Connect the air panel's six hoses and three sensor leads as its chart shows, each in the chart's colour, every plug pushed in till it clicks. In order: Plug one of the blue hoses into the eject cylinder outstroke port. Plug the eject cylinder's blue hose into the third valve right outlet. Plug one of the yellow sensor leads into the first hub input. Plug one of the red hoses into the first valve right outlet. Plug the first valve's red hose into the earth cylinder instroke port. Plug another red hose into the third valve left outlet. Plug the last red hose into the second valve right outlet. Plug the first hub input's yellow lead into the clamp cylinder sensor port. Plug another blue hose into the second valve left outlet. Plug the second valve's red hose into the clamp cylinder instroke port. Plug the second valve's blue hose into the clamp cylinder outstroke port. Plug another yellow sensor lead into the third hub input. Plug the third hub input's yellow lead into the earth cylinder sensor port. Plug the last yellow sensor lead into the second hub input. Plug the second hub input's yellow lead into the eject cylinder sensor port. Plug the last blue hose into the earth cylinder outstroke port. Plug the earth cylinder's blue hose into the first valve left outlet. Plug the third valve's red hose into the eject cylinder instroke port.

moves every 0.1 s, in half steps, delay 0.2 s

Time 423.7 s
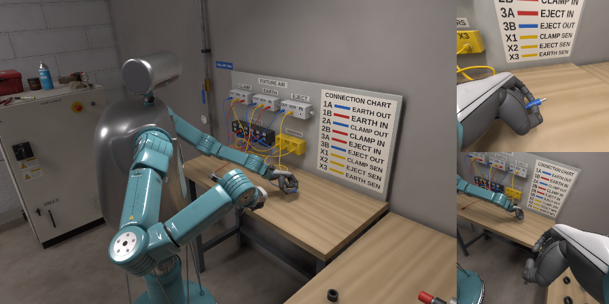C525 R504646448474590534579500561009t518530606i518565608m506543574e437631392 L555692546547576455431500428002t518466606i518443608m507455562e459654599

L408464529496468495500t501492496i502509495
L410466544497464497500
L413470556499462498500t501491496i501511494e456520519
L419474564500462500500e460514519
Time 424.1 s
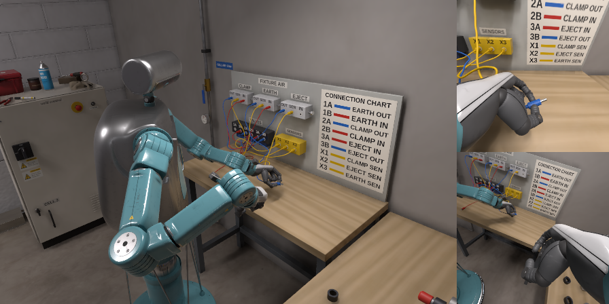C525 R504646448474590534579500561009t518530606i518565608m506543574e437631392 L537683551559572463447500415001t518465606i520443608m507455562e449661604

L424476570500460500500e460512519
L427478578500460500500
L429480581502460499500e446520506
L429480581503460501500e432532488
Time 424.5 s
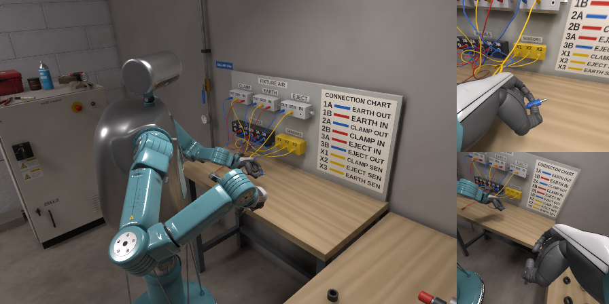C525 R504646448474590534579500561009t518530606i518565608m506543574e437631392 L521677566568571480473499404001t517465606i519444608m507455562e440663608

L431482582501460502500e424534476
L433482586501462502500e423530473
L434484588503464501500e424526472
L436484589503464501500e426522467
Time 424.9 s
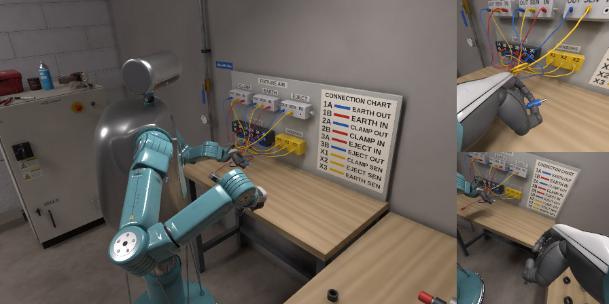C525 R504646448474590534579500561009t518530606i518565608m506543574e437631392 L506673584570571499500499400001t517465606i519444608m507455562e425669605

L438484588500464500500e432518460
L437484591500464500500e437514456
L437486591503464501500e445512450
L442486591503466501500e458508449
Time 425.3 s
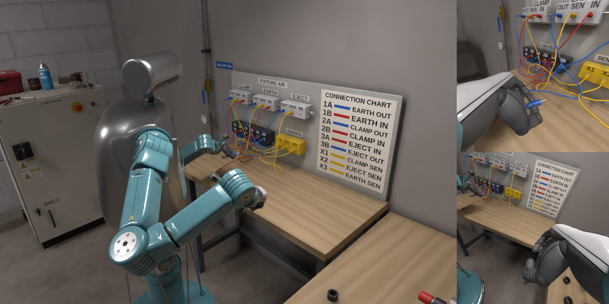C525 R504646448474591534579500561009t518530606i518565608m506543574e437631392 L493669603568571516525499403001t517465606i519444608m507455562e410673598

L446488591503468501500e471502473
L452488591503470501500e485500487
L459490590503474501500e495500489
L465492590501476502500e502500504
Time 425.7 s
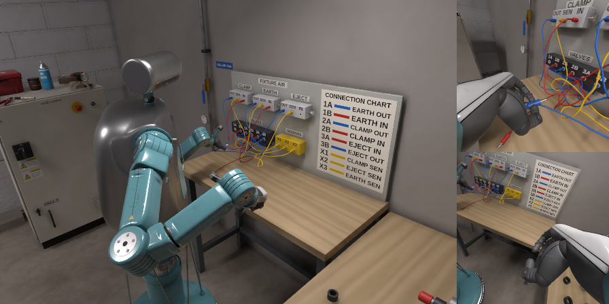C525 R504646448474591534579500561009t518530606i518565608m506543574e437631392 L480666623563571532546499411001t517465606i519444608m507455562e403674592

L469492590501478502500e505496522
L472490591500478500500
L474490590502480499500e517498514
L475490587500480500500e524500509
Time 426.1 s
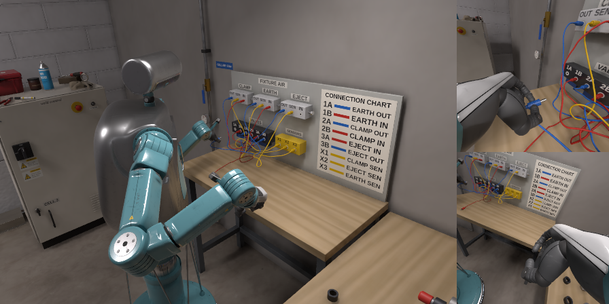C525 R504646448474591534579500561009t518530606i518565608m506543574e437631392 L473664642556571542560500420001t517465606i519444608m507455562e404673595

L477492587502480499500e526498519
L481490587502480499500e534498518
L493490584505478498500e548498510
L505490576507476495500
